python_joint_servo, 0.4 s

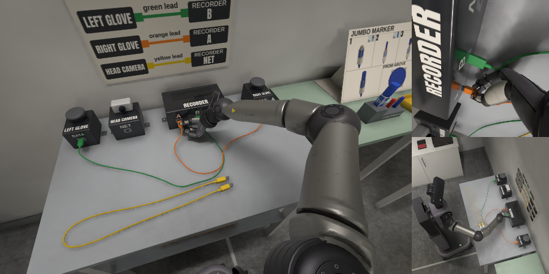R joints 101 57 56 87 129 30 -40, 606 -178 47, 67 72 -19, -17 -10 -98, 5, tips 12 30 104, 20 48 106, 5 48 106, -8 36 48. Torso joints 681. Base. Head -26 50. Camera 119 -36 570, 58 -29 -76, -44 -90 0
arm.servo_j([1.763, 0.990, 0.984, 1.520, 2.249, 0.522, -0.705])
arm.gripper.move(0.005)
arm.move_thumb(0.012, 0.030, 0.104)
arm.move_index(0.020, 0.048, 0.106)
arm.move_middle(0.005, 0.048, 0.106)
arm.move_ring(-0.008, 0.036, 0.048)
torso.move(0.681)
base.move(0.000, 0.000, 0.000)
head.move(-0.459, 0.867)

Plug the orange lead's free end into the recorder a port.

arm.servo_j([1.747, 0.974, 1.002, 1.486, 2.266, 0.533, -0.726])
arm.gripper.move(0.000)
arm.move_thumb(0.015, 0.053, 0.095)
arm.move_index(0.018, 0.037, 0.101)
arm.move_middle(0.004, 0.036, 0.100)
